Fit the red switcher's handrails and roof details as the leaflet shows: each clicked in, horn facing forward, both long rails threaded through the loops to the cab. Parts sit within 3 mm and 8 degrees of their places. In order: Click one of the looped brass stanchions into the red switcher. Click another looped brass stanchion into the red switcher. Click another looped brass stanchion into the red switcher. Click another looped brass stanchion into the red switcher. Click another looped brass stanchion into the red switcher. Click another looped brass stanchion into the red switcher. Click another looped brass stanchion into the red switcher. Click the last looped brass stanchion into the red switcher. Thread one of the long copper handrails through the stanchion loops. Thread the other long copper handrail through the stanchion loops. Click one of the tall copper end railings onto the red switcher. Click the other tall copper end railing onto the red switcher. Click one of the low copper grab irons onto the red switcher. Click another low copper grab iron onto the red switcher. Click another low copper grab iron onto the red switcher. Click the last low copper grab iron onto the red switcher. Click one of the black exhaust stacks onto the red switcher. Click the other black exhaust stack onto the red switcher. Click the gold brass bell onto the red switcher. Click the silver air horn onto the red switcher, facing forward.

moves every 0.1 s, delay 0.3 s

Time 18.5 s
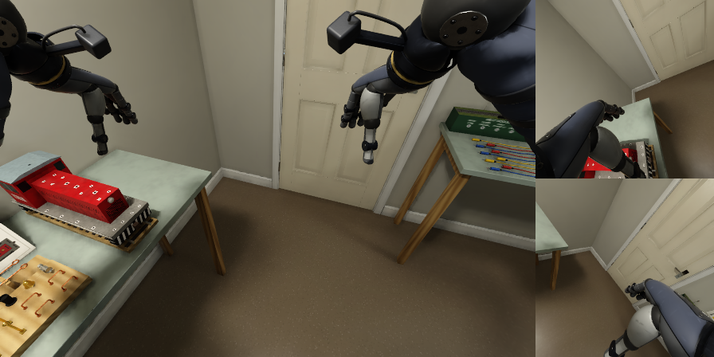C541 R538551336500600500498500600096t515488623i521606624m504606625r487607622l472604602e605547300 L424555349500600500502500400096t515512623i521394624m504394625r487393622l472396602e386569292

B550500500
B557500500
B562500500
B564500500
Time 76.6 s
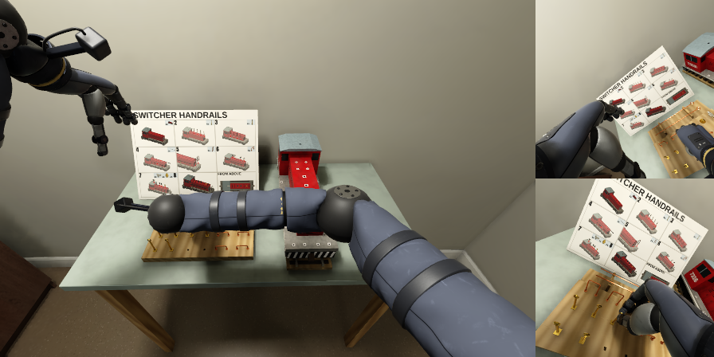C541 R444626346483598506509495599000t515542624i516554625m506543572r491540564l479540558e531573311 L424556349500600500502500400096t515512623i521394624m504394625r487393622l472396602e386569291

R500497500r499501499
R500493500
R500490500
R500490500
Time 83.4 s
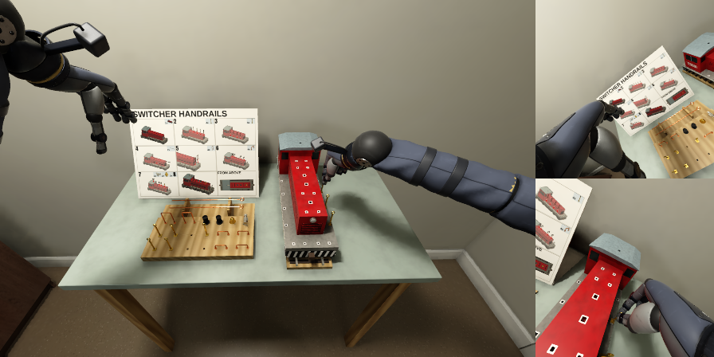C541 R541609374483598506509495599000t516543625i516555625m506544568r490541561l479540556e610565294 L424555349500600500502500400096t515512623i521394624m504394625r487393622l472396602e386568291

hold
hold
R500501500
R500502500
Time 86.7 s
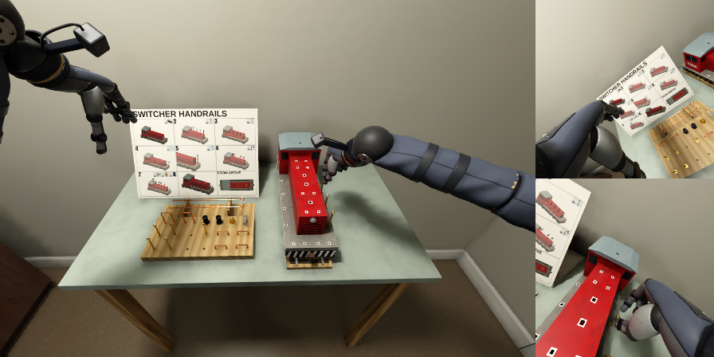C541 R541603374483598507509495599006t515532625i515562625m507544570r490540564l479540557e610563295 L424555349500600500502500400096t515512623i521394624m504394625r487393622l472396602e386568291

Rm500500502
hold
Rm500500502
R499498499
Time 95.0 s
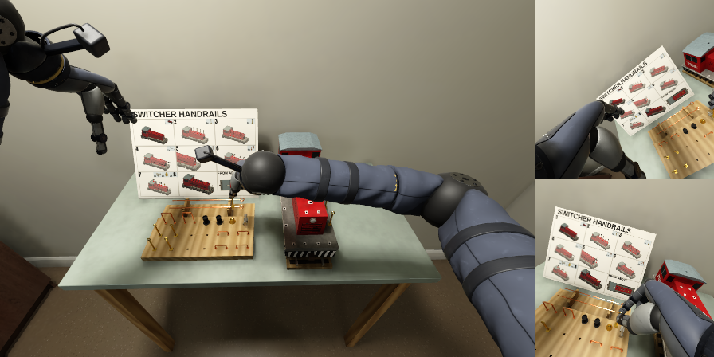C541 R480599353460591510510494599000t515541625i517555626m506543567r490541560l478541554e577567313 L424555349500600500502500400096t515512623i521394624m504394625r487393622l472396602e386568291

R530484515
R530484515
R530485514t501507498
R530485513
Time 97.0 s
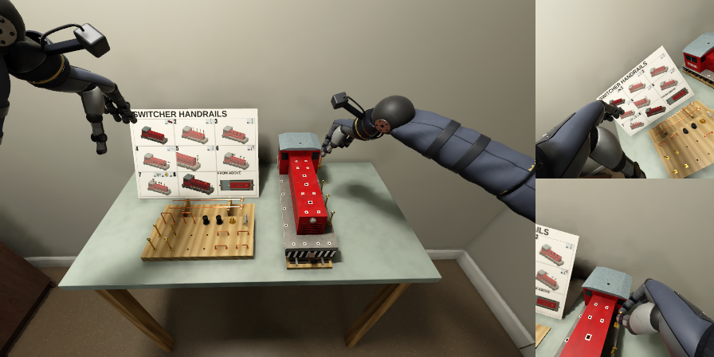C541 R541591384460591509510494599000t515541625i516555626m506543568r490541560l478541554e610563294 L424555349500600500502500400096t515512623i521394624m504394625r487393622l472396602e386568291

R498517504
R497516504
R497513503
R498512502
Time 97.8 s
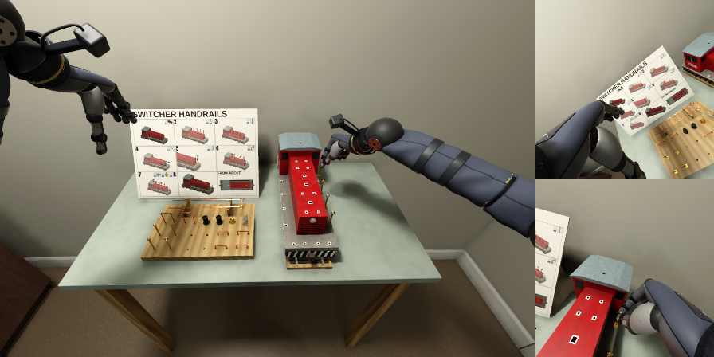C541 R541604388460591509510494599000t515541625i516555626m506543568r490541560l478541554e608568295 L424555349500600500502500400096t515512623i521394624m504394625r487393622l472396602e386568291

R500502500
hold
R500500499
hold
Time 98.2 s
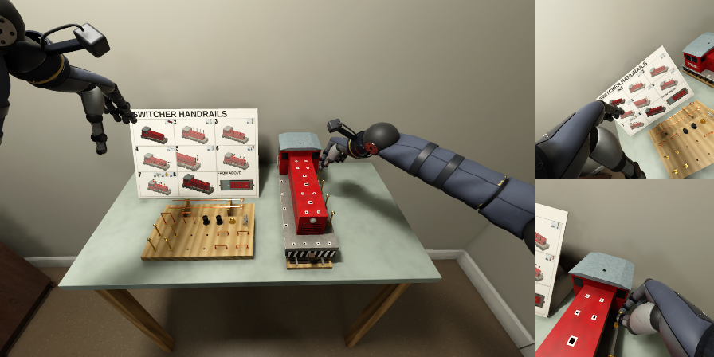C541 R541607388460591510510494599000t515541625i516555626m506543568r490541560l478541554e608569296 L424555349500600500502500400096t515512623i521394624m504394625r487393622l472396602e386568291

R500500500
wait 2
R501501502
R502502503
R501502502
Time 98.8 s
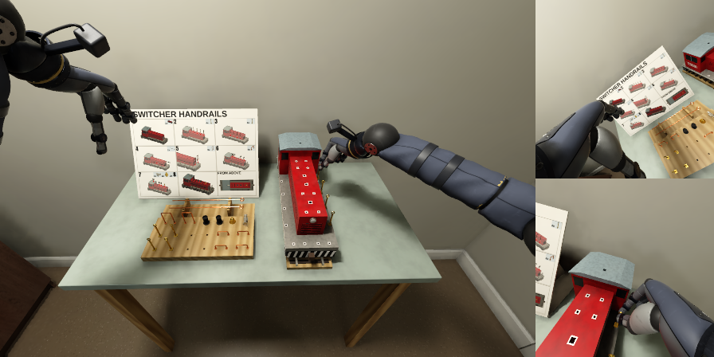C541 R541607388460591510510494599000t515541625i516555626m506543568r490541560l478541554e608569296 L424555349500600500502500400096t515512623i521394624m504394625r487393622l472396602e386568291

R500502501
R500503500
R500503500
R500502500
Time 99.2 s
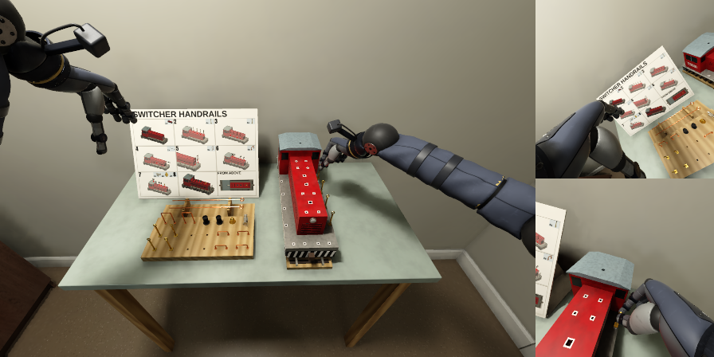C541 R541608389460591510510494599000t515541625i516555626m506543568r490541560l478541554e607570296 L424555349500600500502500400096t515512623i521394624m504394625r487393622l472396602e386568291

R500502500
R500502500
R500502500
hold
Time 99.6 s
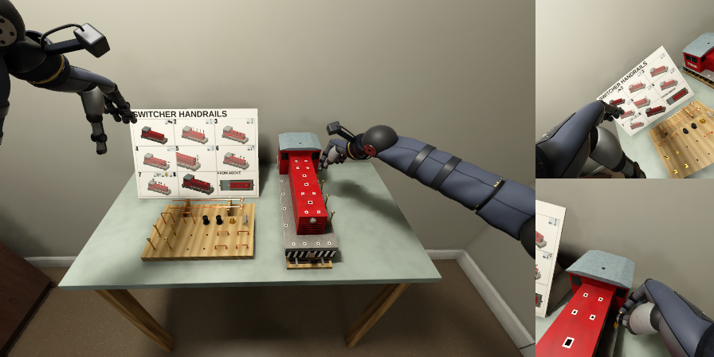C541 R541609389460591510510494599000t515541625i516555626m506543568r490541560l478541554e607570296 L424555349500600500502500400096t515512623i521394624m504394625r487393622l472396602e386568291

hold
hold
R500500500500496500500
R499501500500493500500
R500501500500495500500
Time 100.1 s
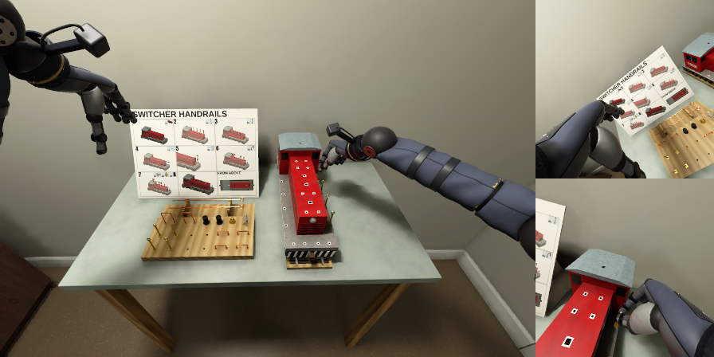C541 R541610389460591510510494599000t515541625i516555626m506543568r490541560l478541554e607571296 L424555349500600500502500400096t515512623i521394624m504394625r487393622l472396602e386568291

R500501500
R500502500
hold
R500502500
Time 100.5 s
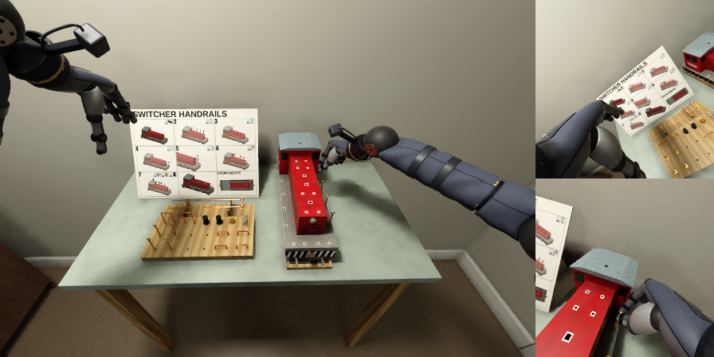C541 R541610389460591507504494600000t515541625i516555626m506543568r490541560l478541554e607571296 L424555349500600500502500400096t515512623i521394624m504394625r487393622l472396602e386568291

R500503500
R500503500
R500503500
R500503500
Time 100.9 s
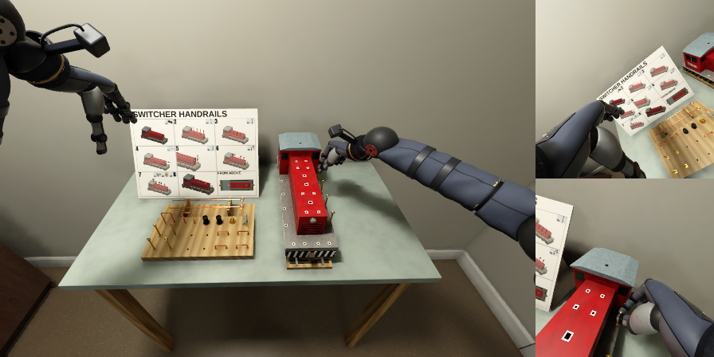C541 R541611390460591507504494600000t516541625i516555626m506543568r490541560l478541554e607571296 L424555349500600500502500400096t515512623i521394624m504394625r487393622l472396602e386568291

hold
R500501500
R500499500t501506498i501493498
R500497500t501507498m500501499r500501499
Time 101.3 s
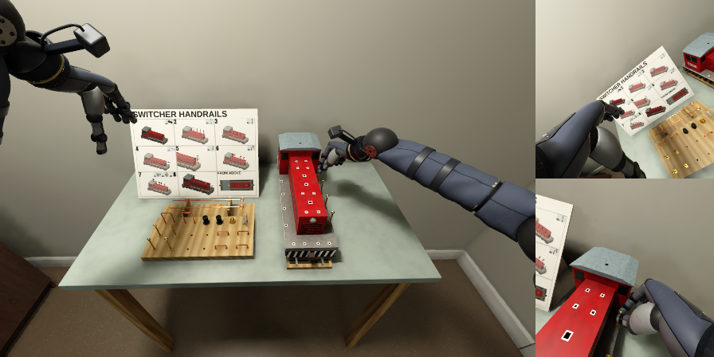C541 R541611390460591507504494600000t516541625i516555626m506543568r490541560l478541554e607571296 L424555349500600500502500400096t515512623i521394624m504394625r487393622l472396602e386568291

R499497500
R499497500
R500498500t501506498i500495498
hold
Ri501496499r500500501
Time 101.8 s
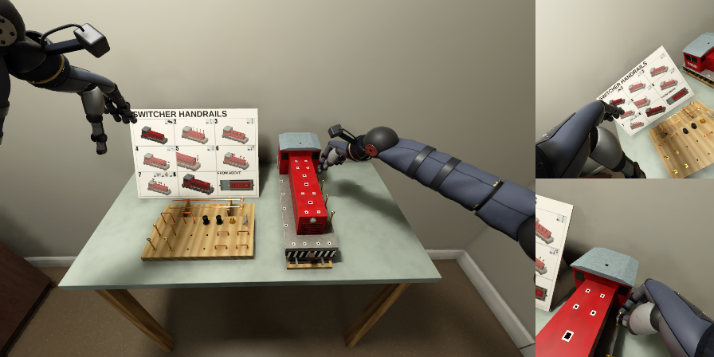C541 R541610389460591507504494600000t516541625i516553626m506544567r490542560l478541554e607571296 L424555349500600500502500400096t515512623i521394624m504394625r487393622l472396602e386568291

Rm500499501
hold
Rt500504499i500496499
R500500500t500501500i500499500m500501499
Rt500499500i500501500
R500501500t500498500i500502500
R500500500t500497500i499504500
R500497500t500496500i499505500
R501492500t500494499i499505499m500500502r500500502l500500502
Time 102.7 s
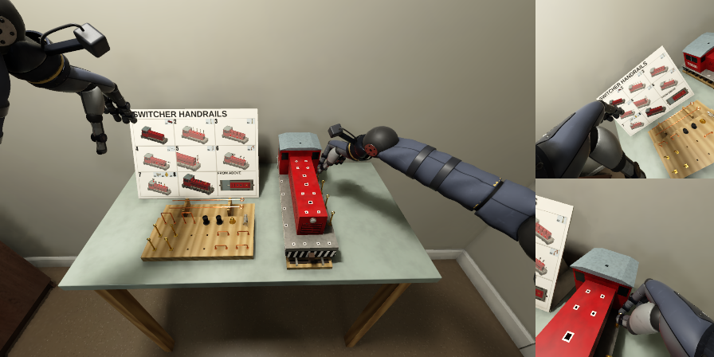C541 R541610389460591507504494600000t516540625i516554626m506545567r490542560l478541554e607571296 L424555349500600500502500400096t515512623i521394624m504394625r487393622l472396602e386568291

R506488498
R510486497t500497500i500502500m500500502
R508490498m500500502r500500502l500500502
Rm500500502
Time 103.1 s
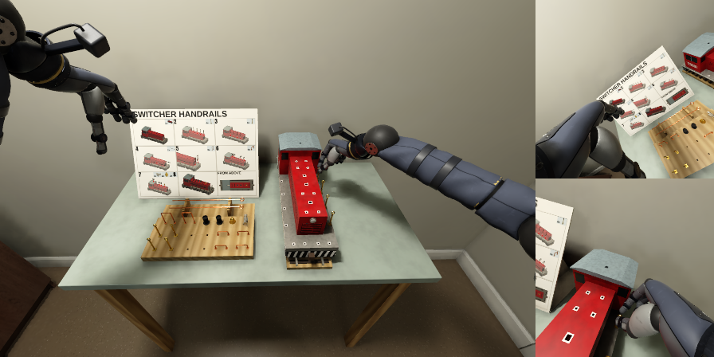C541 R542607389460591507504494600003t515534624i516559625m506545569r490542562l478540556e608569296 L424555349500600500502500400096t515512623i521394624m504394625r487393622l472396602e386568291

Rm500500502r500500502
Rm500500502r500498503l501499502
Rm500500502
R500500499
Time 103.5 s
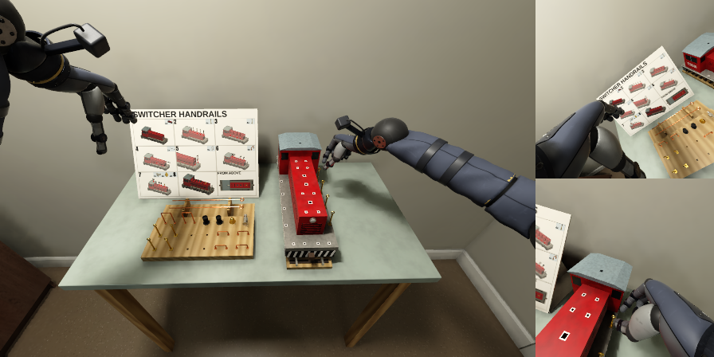C541 R544605389460591507504494600005t515532625i516560625m506545571r490542564l478540558e609568295 L424555349500600500502500400096t515512623i521394624m504394625r487393622l472396602e386568291

Rm500500501 Lm500501500
Rm500499501 Li498500500m500515500r500508501l500501501
Li496500500m500547485r500538496l502520507
Rm500499501 Li495500500m501554465r502563471l505552498
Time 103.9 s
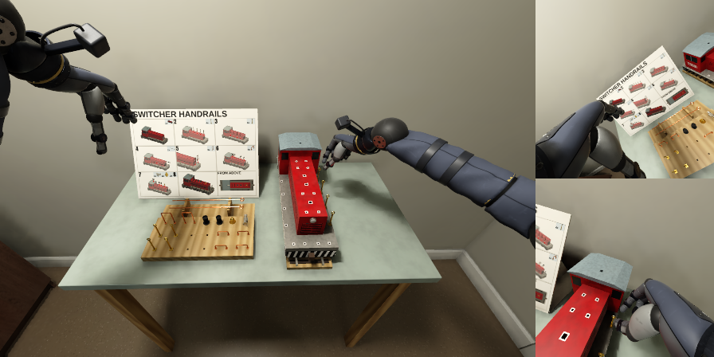C541 R544605389460591507504494600005t515532625i516560625m506545573r490540566l479539559e609568295 L424555349500600500502500400096t515512623i521394624m504394625r487393622l472396602e386568291

Lm502540454r502552451l507562471
Li498500500m502517465r502525452l505540452
Lr501504474l502512464
Ll500499484
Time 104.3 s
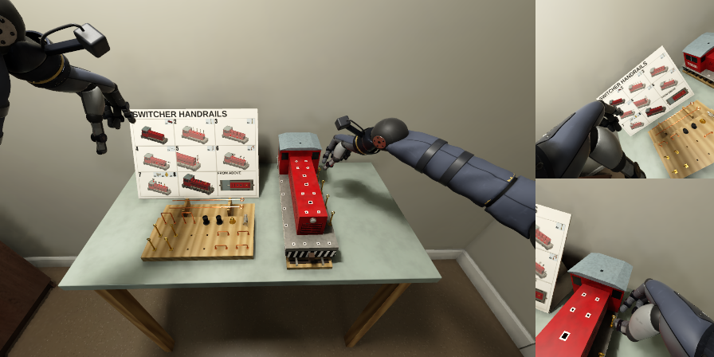C541 R544605389460591507504494600005t515532625i516560625m506543574r490540566l479539559e609568295 L424555349500600500502500400076t515512623i517395624m505447600r488448605l475436606e386568291

Lm500500499
R502499499 L500503499t500492501i500508501r500500499l500500497
R505497498 L500508498500500499500t500488501i500511501r500500499e493502492
R509493496 L499513496501499499500t500487501i500512501e488503486
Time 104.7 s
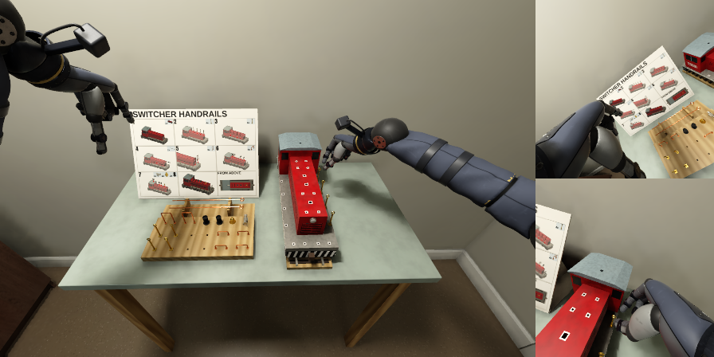C541 R544605389460591507504494600004t515532625i516560625m506543574r490540566l479539559e609568295 L424555349500600500502500400071t515512623i515395624m506457575r490460567l478461562e386568291

R511491493 L498517494501499498500t500487500i500513500e484504482
R513490492 L497521493501499498500t500487500i500514500e482504479
R515489492 L497524493500498498500t500487500i500512500e480503475
R517487491 L497527493501498497500t500488500i500513500e480502472
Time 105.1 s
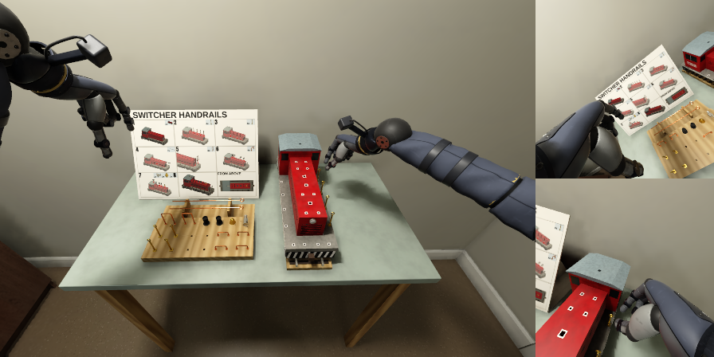C541 R547604387460591507504494600004t515532625i516560625m506543574r490540566l479539559e612568293 L424560348501600501503501400052t515499624i515407625m506457575r490460566l478461560e381571286

R519487489 L498530492501499496500t500490500i500512500e482506471
R520489486500499501500 L498531491501499496500t500491500i500512500e486509472
R519491483501498502500 L497532491501498497500t500491500i500511500
R519495481501498503500 L497534491501498497500t500490500i500505500
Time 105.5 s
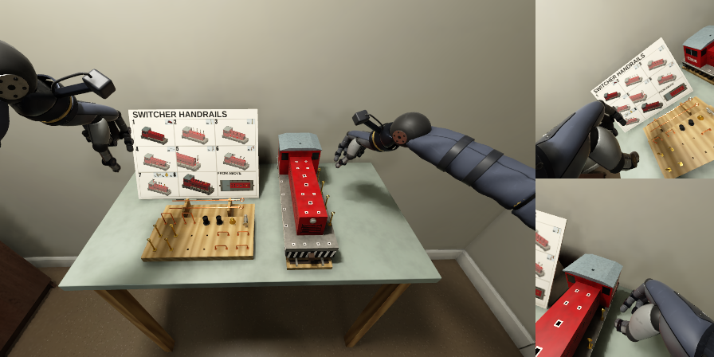C541 R555598383460591507504494600004t515532625i516560625m506543574r490540566l479539559e617565288 L423572344506600502505502400025t515482624i515427625m506457575r490460566l478461560e373571275

R520495481500498503500 L497535491501498497500t500497500i500502500e490512472
R520494481500498503500 L497534491502498497500t500490497i501511497m500500498r500500499l501499499e491510472
R518494481500498503500 L497534491502498496500t500497500i500502500m500500499l501500500
R517494482501499503500 L497533492501498496500t501489497i501510497m500500499l500500499
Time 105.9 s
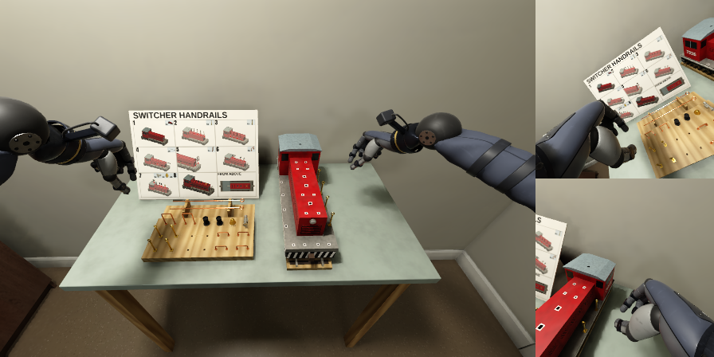C541 R562596376457590507502493600004t515532625i516560625m506543574r490540566l479539559e624564278 L422586341510599504508503400011t515472625i516436625m506457575r490460566l478461560e368577262

R517494484501499503500 L497532491501498497500t503478492i504520491m500500497r500500497l500500498
R516496485500498502500 L498531492501498498500t500499500i500501500m500500501r500499500l500499500
R514497487500498502500 L499529494t499509503i497489504r500500501l500500501
R511497489 L499526496500500499500r500500502
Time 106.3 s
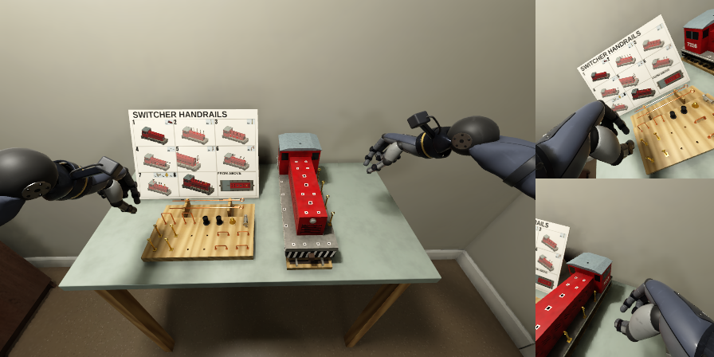C541 R570592369453588507500492600004t515532625i516560625m506543574r490540566l479539559e630563268 L421600338515599506511505401000t516463622i517445623m506456573r490460565l479461559e365577251

R509498491500500501500 L499523497i497494501
R506499494500500501500 L499520498
L499516498
L500512499
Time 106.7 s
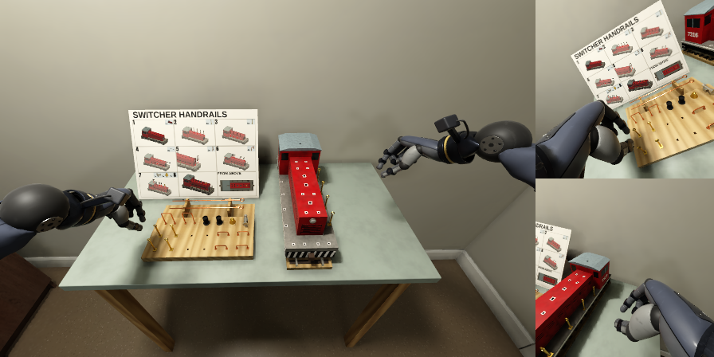C541 R575591363451587507498491600004t515532625i516560625m506543574r490540566l479539559e632562262 L421612335517598507512505401005t515467624i516439626m506456574r490460566l478461559e363577245

R500500500 L500508500
L500505500
hold
L500501500
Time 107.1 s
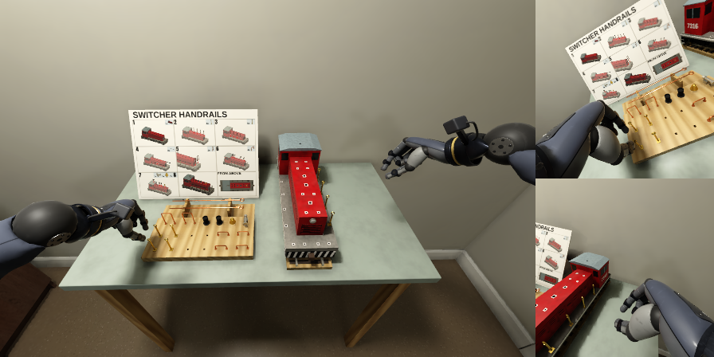C541 R576591362450586507498491600004t515532625i516560625m506543574r490540566l479539559e632561261 L420619335517598507512505401006t515469624i515438625m506456574r490460566l478461559e364578244

hold
hold
hold
L500504500
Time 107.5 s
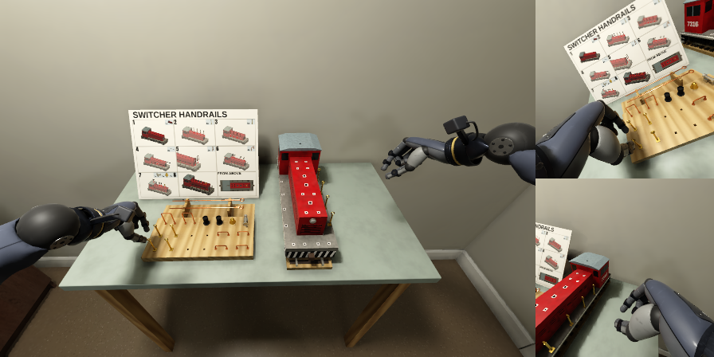C541 R576591362450586507498491600004t515532625i516560625m506543574r490540566l479539559e632561261 L421620335517598507512505401006t515469624i515438625m506456574r490460566l478461559e364578244

L500509500
L500511500
L500510501
L500508500
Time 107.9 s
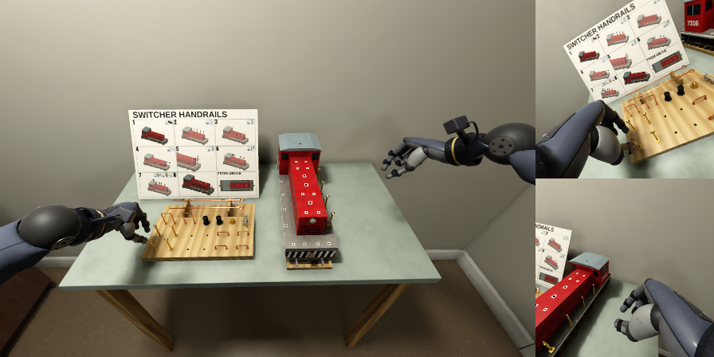C541 R576591362450586507498491600004t515532625i516560625m506543574r490540566l479539559e632561261 L420622335516598507512505401006t515469624i515438625m506456574r490460566l478461559e364579244

L500506500
L500504500
hold
L500501500
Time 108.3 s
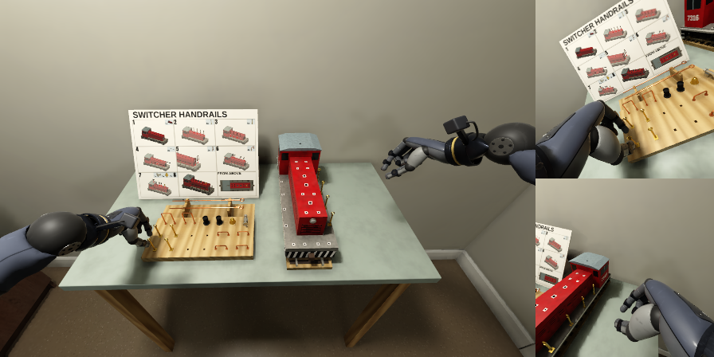C541 R576591362450586507498491600004t515532625i516560625m506543574r490540566l479539559e632561261 L420625335517598507512505401006t515469624i515438625m506456574r490460566l478461559e364580244

hold
hold
hold
L500500499
Lt499496500i500503500
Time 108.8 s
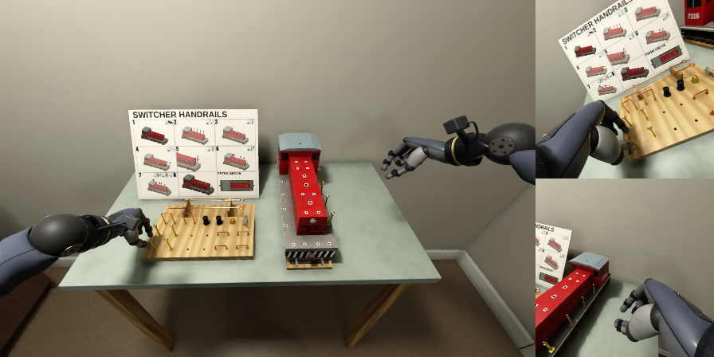C541 R576591362450586507498491600004t515532625i516560625m506543574r490540566l479539559e632561261 L420626335516598507512505401006t515469624i515438625m506456574r490460566l478461559e364581244

Lt500495500i501504500
Lt500495500i501504500
Lt500496500i500504500
Lt500496500i500504500
Lt500496500i500504500
